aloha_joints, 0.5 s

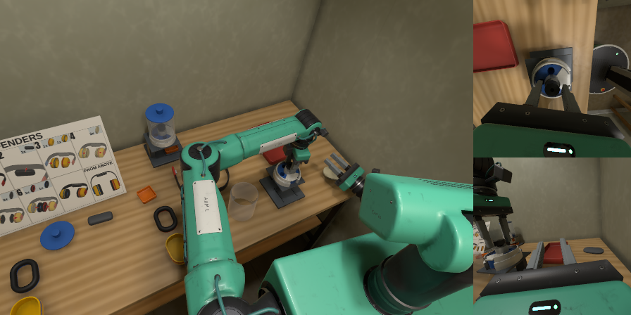R joints -10 18 13 108 -68 33 -86, 570 -334 142, 88 45 18, 45 -89 0, 33. L joints 83 -4 -90 74 -97 88 163, 565 -157 158, 0 0 -100, -100 9 0, 40. Torso joints 670. Base. Camera 10 311 995, 58 -26 -77, -29 -95 10
[1.450, -0.068, -1.574, 1.287, -1.686, 1.538, 2.839, 0.36, -0.181, 0.311, 0.232, 1.892, -1.191, 0.573, -1.494, 0.30, 0.670, 0.000, 0.000, 0.000]

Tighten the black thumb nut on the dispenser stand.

[1.450, -0.067, -1.574, 1.289, -1.685, 1.539, 2.842, 0.00, -0.181, 0.311, 0.232, 1.892, -1.191, 0.573, -1.494, 0.30, 0.670, 0.000, 0.000, 0.000]
